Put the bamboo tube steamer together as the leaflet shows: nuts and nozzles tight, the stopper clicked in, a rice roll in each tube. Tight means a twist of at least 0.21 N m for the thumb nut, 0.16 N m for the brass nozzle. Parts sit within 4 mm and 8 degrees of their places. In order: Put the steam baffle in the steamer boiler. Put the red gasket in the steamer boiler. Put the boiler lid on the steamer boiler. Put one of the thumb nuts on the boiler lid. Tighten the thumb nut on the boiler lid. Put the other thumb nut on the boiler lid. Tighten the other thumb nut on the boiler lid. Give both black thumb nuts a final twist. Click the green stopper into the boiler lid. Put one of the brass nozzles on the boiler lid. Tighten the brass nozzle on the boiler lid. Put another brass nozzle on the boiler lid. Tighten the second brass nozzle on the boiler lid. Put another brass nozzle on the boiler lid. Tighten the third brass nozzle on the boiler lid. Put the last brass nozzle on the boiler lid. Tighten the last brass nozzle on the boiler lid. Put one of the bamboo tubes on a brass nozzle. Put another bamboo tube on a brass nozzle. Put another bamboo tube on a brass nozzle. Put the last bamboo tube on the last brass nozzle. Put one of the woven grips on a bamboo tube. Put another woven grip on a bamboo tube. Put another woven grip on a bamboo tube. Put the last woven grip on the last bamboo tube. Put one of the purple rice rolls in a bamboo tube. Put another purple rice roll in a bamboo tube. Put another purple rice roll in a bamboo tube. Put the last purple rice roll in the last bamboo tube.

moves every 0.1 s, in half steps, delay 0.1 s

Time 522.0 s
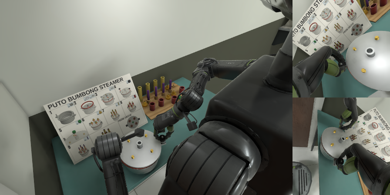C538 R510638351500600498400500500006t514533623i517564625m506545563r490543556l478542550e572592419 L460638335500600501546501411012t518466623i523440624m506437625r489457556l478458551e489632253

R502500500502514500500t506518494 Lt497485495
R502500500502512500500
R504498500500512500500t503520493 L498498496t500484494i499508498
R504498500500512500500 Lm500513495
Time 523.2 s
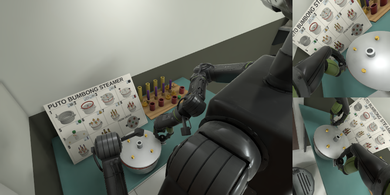C538 R510638351499600499403499526006t511533623i517564625m506545563r490543556l478542550e567596414 L460637335500600500546500411012t519466623i524441625m506437626r489457556l478458551e489632253

hold
Lt498491497
R502498500 L502498500500500500500
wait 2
Li500504499m500509497
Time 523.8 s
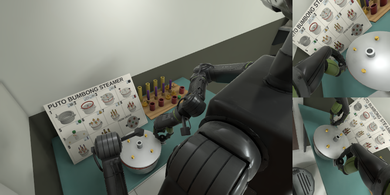C538 R510638351499600499403499526006t511533623i517563625m506545563r490543556l478542550e567596414 L460637335500600501546500411012t518466623i523441625m506437626r489457556l478458551e489632254

L502498500
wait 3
Rt505515496i501484495 Lt498493498i499503499m500506497
Rt501504499i500495499 Lt500498500i500501500m500502500
Rt500499500i500501500 Lt500501500i500499500m500499500
Rt500497500i500503500 Lt500503500i500496500m500496500
Rt500494500i500505500m500500501 Lt499505500i500493500m500494500
Rt503489500i499510499m500499505r500498505l500498504 Lt498513500i501486500m500488499r500502504l500502504
Rt504491501i498508500m500500506r500497506l500499505 Lt497511500i500489500m501492499r501503506
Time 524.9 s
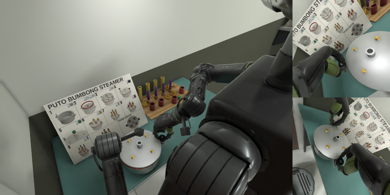C538 R510638351499600499403500526012t510529623i517567626m506545563r490543556l478542550e567596414 L460637335500600500546500411020t519470624i524437625m505433626r489457556l478458551e489632254

Ri498504500m500500506r500498507l500499505 Lt497507500i499494500m501496499r501503507l500501504
Rt502498501m500500506r500500505l500499505 Lr500501506l500501505
Rm500499505r500500504 Lm500501500
R502498498500496500500l501499503 Ll501501504
